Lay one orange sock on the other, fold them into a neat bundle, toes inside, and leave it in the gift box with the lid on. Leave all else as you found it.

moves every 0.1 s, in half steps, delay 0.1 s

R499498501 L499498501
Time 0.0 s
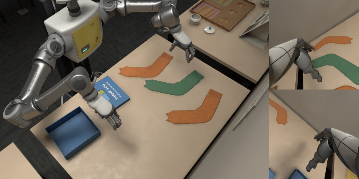C555 R475726368500600500582500442104t509490633i525612635m507613635r489613631e377718367 L569727467500600500418500558104t509510633i525388635m506387635r489387631e558713563

B500504498
B502514491
B504528482
B506541475
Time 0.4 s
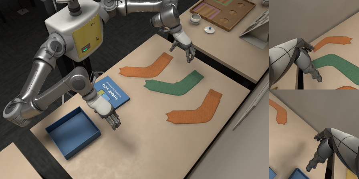C555 R474726369500600501580500440104t509490633i525612635m507613635r489613631e378718373 L570726466500600501420500560104t509510633i525388635m506387635r489387631e563713563

B507552469
B508558465
B509560463
L497498500 B509558463
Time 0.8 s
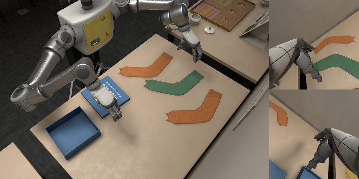C555 R476726381500600500574500433104t509490633i525612635m507613635r489613631e379718388 L581727469500600500426500567104t509510633i525388635m506387635r489387631e578713565

B507553467
B506545472
B505534479
B503521488
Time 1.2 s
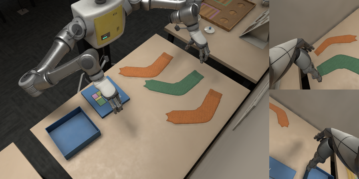C555 R478726390500600500568500426104t509490633i525612635m507613635r489613631e381718409 L590727468500600500432500574104t509510633i525388635m506387635r489387631e598713564

hold
hold
hold
hold
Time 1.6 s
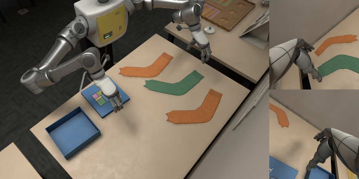C555 R478726391500600500567500426104t509490633i525612635m507613635r489613631e383718413 L591727468500600500433500574104t509510633i525388635m506387635r489387631e602713564

hold
hold
hold
hold
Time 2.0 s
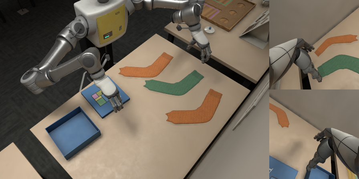C555 R478726392500600500567500426104t509490633i525612635m507613635r489613631e383718413 L591727468500600500433500574104t509510633i525388635m506387635r489387631e602713564

R540516505500508500500t500502501i500498501m500497500r500497500 L517516486500496500500t500497501i500503501m500503500r500503500
R581534508500518500500t501506501i500494501m500494500r500494500 L536536468500494500500t501494501i500506501m500506500r500506500
R602542509500522500500t501509500i500491500m500491500r500491500 L550548459500494500500t501491500i500509500m500509500r500509500
R599540512500522500500t502510500i500493499m500490500r500490500e604518478 L547544459499494499500t502490500i500509500m500510500r500510500
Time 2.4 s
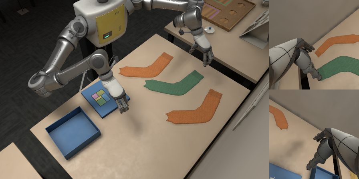C555 R489731392500600501560501420096t509495634i525606637m507608635r489608631e392721410 L596732463500600501431499573096t509505634i525393636m506392635r489392631e602715562

R596538515499522499500t502510500i500496498m500490500r500490500e599504484 L542540462499492499500t502491499i500509499m500510500r500510500
R595538514497522500500t502510500i500495499m500490500r500490500e602510489 L540540464499492499500t502491500i500510500m500511500r500510500
R596540512499520499500t502510500i500492500m500489500r500490500e602506495 L542542462499492499500t502490500i500510500m500511500r500510500
R596542509499520499500t502510500i500490500m500489500r500489500e599502501 L543542461499492499500t502490500i500510500m500511500r500511500
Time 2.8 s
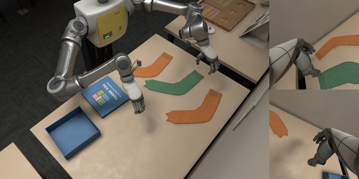C555 R513741395499600501545501411068t512510634i525596635m506593635r489593631e419724406 L607742453499600501427499568067t512491634i525408636m506408635r489407631e600720555

R595542511499522499500t502510500i500490500m500489500r500489500e602504506 L543542461499492499500t502489500i500510500m500510500r500511500
R595540511499522499500t502510500i500490500m500490500r500489500 L543542461497492497500t500500501i500501500m500501500r500506500
R596540509497522497500t501509500i500490500m500495500r500495500 L543542461497494497500t500491499i500505499m500502499r500505500
R595542511497522497500t500502500i500495500m500495500r500495500 L542544462497494497500t500501500i500502500m500502500r500501500
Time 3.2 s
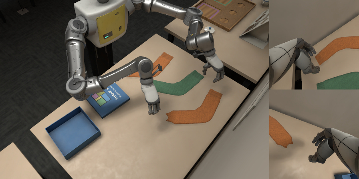C555 R531749396499600501532501405046t514521634i525584635m506581635r489581631e436725407 L616751446500600501424499564054t513484634i525415636m506415635r489417631e598723549

R592544511499522499500t500502500i500495500 L538546467499492499500t500497500i500505500m500505500r500503500
R589548511499520499500i500498500m500499500 L532548470499494499500i500500501m500501500
R578554508499518499500t501513498i500493499m500497499 L526548473497496497500t501485498i500507499m500502499
R568560507499514499500t500501500i500498500m500499500 L521552478497496497500t500499500i500502500m500501500
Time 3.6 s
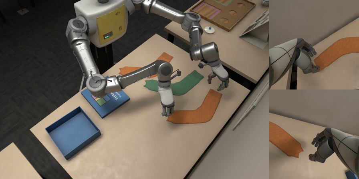C555 R551759398499600501517501401038t514524634i525578635m506578635r489577631e458729414 L624761438499600501421499561045t514480634i525419636m506418635r489420631e594727542

R561562506497512497500t500505499i500496499m500497499 L518552481499496499500t500498500i500503500
R551560505497512497500t499495501i500501501m500501501e555518538 L517550483499496499500t499505501i500498501m500501501e484518476
R530538504500508497500 L511530491i500499500
L501508499
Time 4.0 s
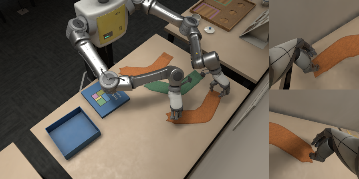C555 R564772399499600500507500400032t515527634i525576635m506576635r489577631e472733423 L628773434500600501419499559040t514477634i525421636m506420635r489420631e591732537

hold
R496498502499500499500
R497500500
hold
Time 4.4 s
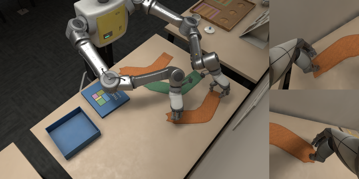C555 R564772399500600500507500400035t514525634i525576636m506577636r489577631e473734424 L628773434500600500419500559041t514478634i525421635m506420636r489420631e591732537

hold
L496496502
R496496502 L496494502
hold
hold
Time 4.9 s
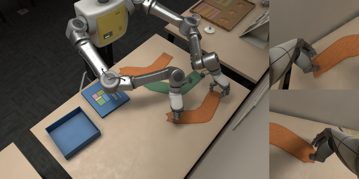C555 R564772399500600500507500400035t514525634i525576636m506577636r489577631e473734424 L628773434500600500419500559041t514478634i525421635m506420636r489420631e591732537

hold
R499518501 L497516500
R497536503 L496534502
R497536500 L497536500
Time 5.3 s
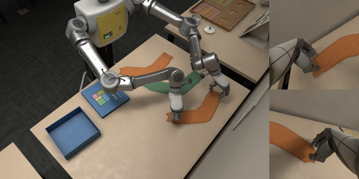C555 R564775399500600500507500400035t514525634i525576636m506577636r489577631e472735424 L628775434500600500419500559041t514478634i525421635m506420636r489420631e591733537

R497524500 L499526501
R497520503 L497520503
R497516503 L497516503
R497508500 L499510501
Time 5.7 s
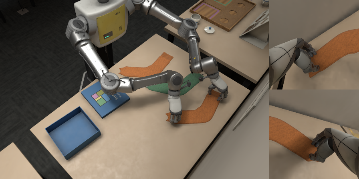C555 R564781399500600500507500400035t514525634i525575636m506577636r489577631e472739425 L628781434500600500419500559041t514478634i525421635m506420636r489420631e590737537

hold
Ri500502500 Li500499500
hold
Rm500500499
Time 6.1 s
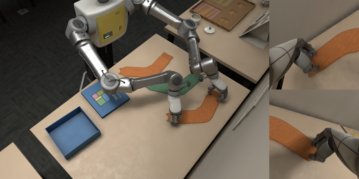C555 R564781399500600500507500400035t514525634i525576636m506577636r489577631e472739425 L628782434500600500419500559041t514478634i525421635m506421635r489420631e590737537

Rt501504500i500496500m500496500r500496500 Lt501496500i500503500m500503500r500504500
Rt501505500i500495500m500495500r500495500 Lt501494500i500504500m500505500r500505500
Ri500495500r500495500 Li500505500m500505500r500505500
Rt501504500i500495500m500495500r500495500 Lt501495500i500505500m500505500r500505500
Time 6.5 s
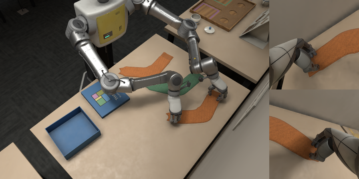C555 R564781399500600500507500400028t515528634i525572635m506573635r489573631e472739425 L628782434500600500419500559034t514474634i525424635m506425635r489424631e590737537

Rt501504500i500495500m500495500r500495500 Lt501495500i500505500m500505500r500505500
Ri500495500m500495500r500495500 Lt501495500i500505500m500505500r500505500
Rt501504500i500495500m500495500r500495500 Lt501495500i500505500m500505500r500505500
Rt501504500i500495500m500495500r500495500 Lt501495500i500505500m500505500r500505500
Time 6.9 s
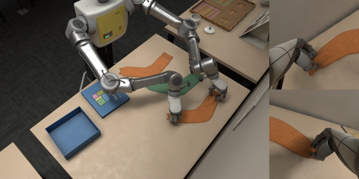C555 R564781399500600500507500400018t516532634i525566636m506567635r489567631e472739425 L628781434500600500419500559023t515469634i525430635m506431635r489430631e590737537

Rt501504500i500495500m500495500r500495500 Lt501495500i500505500m500505500r500505500
Rt501504500i500494500m500495500r500495500 Lt501495500i500505500m500505500r500505500
R499504501t501504500i500494500m500495500r500495500 Lt501495500i500505500m500505500r500505500
Rt501504500i500494500m500495500r500495500 Lt501495500i500505500m500505500r500505500
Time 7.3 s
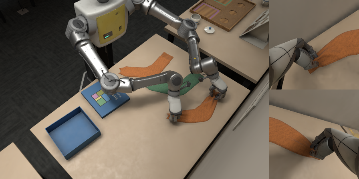C555 R564781399500600500507500400005t516538634i525558636m506559636r489559632e472739425 L628781434500600500419500559010t516463635i525437636m506438635r489438631e590737537

Rt501504500i500494499m500495500r500494500 Lt501495500i500505500m500505500r500505500
Rt501505500i500494499m500495500r500494500 Lt501494500i500506500m500505500r500505500
Rt501505500m500494500 Lt501494500i500506500m500505500r500505500
Lt501493499i500507499m500506499r500505500
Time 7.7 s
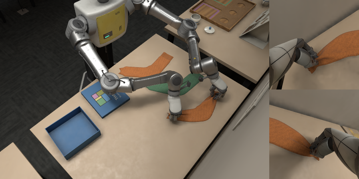C555 R564781399500600500507500400000t517539635i525554636m506555636r489553632e472739425 L628781434500600500419500559002t517460635i525442636m506442636r489443632e590737537

Rt502516495i498492497m500495497 Lt501497499i499507498m500507499r500505500
Rt504530487i496485493m499491494 Lt502481494i497511496m500506497
Rt505539480i494480490m499488493 Lt504467487i495517493m499509495
Rt505538480i496479489 L496504502t506457479i494523489m499512493
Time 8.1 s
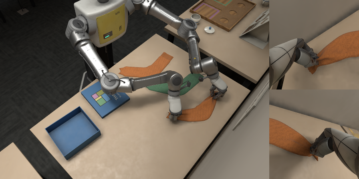C555 R564781399500600500507500400000t517541635i521553635m506553635r489552632e472739425 L628781434500600500419500559000t517460636i525444636m507444636r489449632e590737537

Rt505538480 Lt506458479
Rt504531483 Lt506459479i497525488
Rt504531483m501497498 Lt506459479
Rt504531483i494478489 Lt506459479
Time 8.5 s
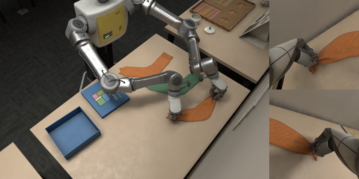C555 R564782399500600500507500400000t518548633i525554636m505545631r489552632e472739425 L628781434500600500419500559000t517458635i525445636m509444636r489449632e590737537

Rt504531483 Lt506459479i494523489
Rt504531484 Lt506459479
Rt504530484 Lt506459479
Rt503529484i493478489m499498499 Lt506459479
R499500499t501517491i496488494m500505501r500506501 Lt506459479
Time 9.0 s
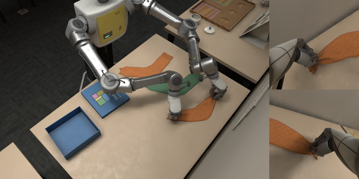C555 R564782399500600500507500400000t518548633i526554636m506544631r489552632e472739425 L628781434500600500419500559000t517458635i525444636m509444636r489449632e590737537

R499498499t497493500i499508500m501522505r500514501 Lt506459479
R499496501t496477502i500520500m501530506r500524500 Lt506459479
R499496501t496475502i500521499m501529504r500518500 Lt506459479
R497494500i499520499r500509499 Lt506459479
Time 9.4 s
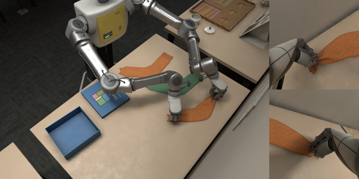C555 R564781399500600500507500400016t516535634i525567636m507568636r489571632e472739425 L628781434500600500419500559000t517458635i525444636m509444636r489449632e590737537

R497492500i499509499m500507499r500505499 Lt506459479
Ri500501500 Lt506459479
R500492500m500501500 Lt506459479
R500492500i500498501 Lt506459479
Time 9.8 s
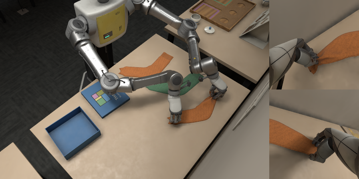C555 R564780399500600500507500400039t514524634i525580635m507578635r489578631e472738425 L628781434500600500419500559000t517458635i525444636m509444636r489449632e590737537

R499492501 Lt506459479
R497494500 Lt506459479
R497494500 Lt506459479
R499494501 Lt506459479
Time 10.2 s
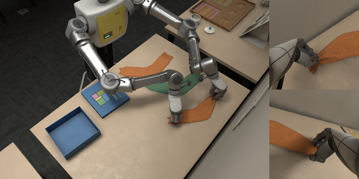C555 R564779399500600500507500400039t514523634i525578636m507579635r489579631e472738425 L628781434500600500419500559000t517458635i525444636m509444636r489449632e590737537

R499494501 Lt506459479
R499494501 Lt506459479
R497494500 Lt506459479
R497494500 Lt506459479
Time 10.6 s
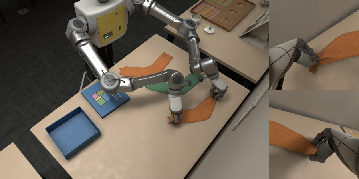C555 R564778399500600500507500400039t514523634i525578636m507579635r489579631e472737425 L628781434500600500419500559000t517458635i525444636m509444636r489449632e590737537

Lt506459479
R499504501 Lt506459479
R499516501 Lt506459479
R499522501 Lt506459479
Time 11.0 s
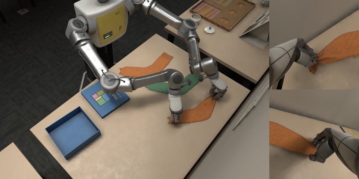C555 R564778399500600500507500400039t514523634i525578636m507579635r489579631e472737424 L628781434500600500419500559000t517458635i525444636m509444636r489449632e590737537

R497520500 Lt506459479
R497510500 Lt506459479
R499504501 Lt506459479
Lt506459479
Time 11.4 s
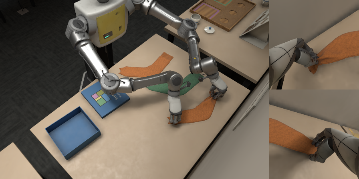C555 R564781399500600500507500400039t514523634i525578636m507579635r489579631e472739425 L628781434500600500419500559000t517458635i525444636m509444636r489449632e590737537

Lt506459479
Ri500498500m500499501r500498500 Lt506459479
Rt501504501i500495500m500496501r500495500 Lt506459479
Rt501504500i500495500m500495500 Lt506459479
Rt501504500i500494500m500495500r500495500 Lt506459479
Rt501505500i500494500m500495500r500495500 Lt506459479
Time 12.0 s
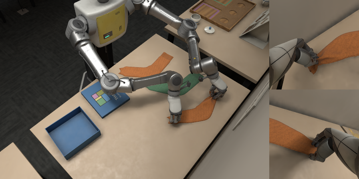C555 R564782399500600499507499400031t515527634i525574636m507574635r489574631e472739425 L628781434500600500419500559000t517458635i525444636m509444636r489449632e590737537

R499502501i500494500m500495500r500495500 Lt506459479
Rt501504500i500494500m500495500r500495500 Lt506459479
Rt501504500i500494500m500495500r500495500 Lt506459479
Rt501504500i500494500m500495500r500495500 Lt506459479
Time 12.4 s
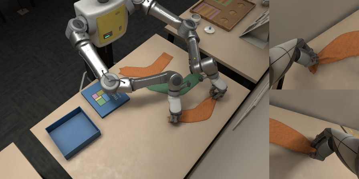C555 R564781399500600499507499400020t515531634i525567636m507568635r489569631e472739425 L628781434500600500419500559000t517458635i525444636m509444636r489449632e590737537

Rt501504500i500494500m500495500r500495500 Lt506459479
Rt501504500i500494500m500495500r500495500 Lt506459479
Rt501504500i500494500m500495500r500495500 Lt506459479
Rt501504500i500494499m500495500r500495500 Lt506459479
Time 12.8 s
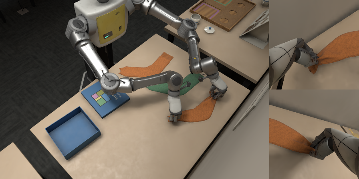C555 R564781399500600499507499400008t516536634i525560636m507562635r489562631e472739425 L628781434500600500419500559000t517458635i525444636m509444636r489449632e590737537

Rt501505500i500494499m500495500r500495500 Lt506459479
Rt501505500i500495499m500495500r500495500 Lt506459479
Rt501506500m500495500r500495500 Lt506459479
Rt501504499i499498499m500499500r500496500 Lt506459479
